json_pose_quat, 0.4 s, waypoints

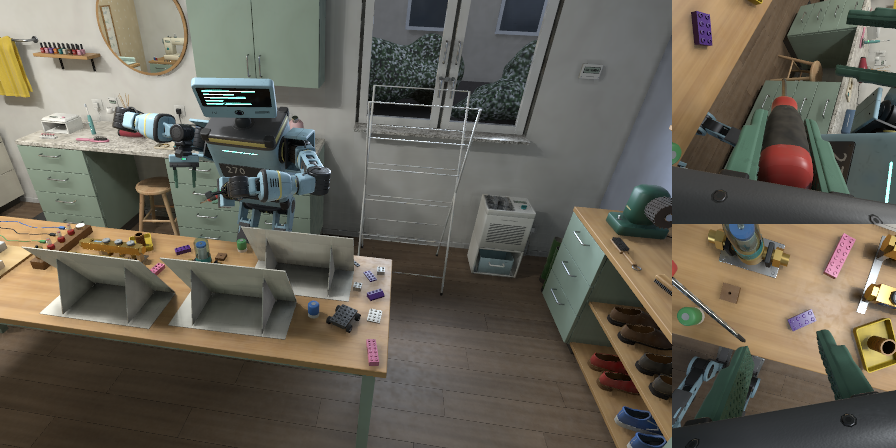R 410 -127 324, 29 7 -95, 55 -83 11, 55. L 450 26 310, -42 -75 -52, -55 -24 80, 29. Base. Camera 1727 796 1057, -84 -18 -52, -23 97 3
{"right": {"position": [0.410, -0.127, 0.324], "rotation": [0.012, 0.944, 0.295, 0.150], "gripper": 0.055}, "left": {"position": [0.450, 0.026, 0.310], "rotation": [0.491, 0.786, -0.374, -0.035], "gripper": 0.029}, "base": [0.000, 0.000, 0.000]}

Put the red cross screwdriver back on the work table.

{"right": {"position": [0.408, -0.077, 0.340], "rotation": [0.020, 0.890, 0.398, 0.221], "gripper": 0.051}, "left": {"position": [0.452, 0.019, 0.307], "rotation": [0.510, 0.789, -0.340, -0.035], "gripper": 0.000}}
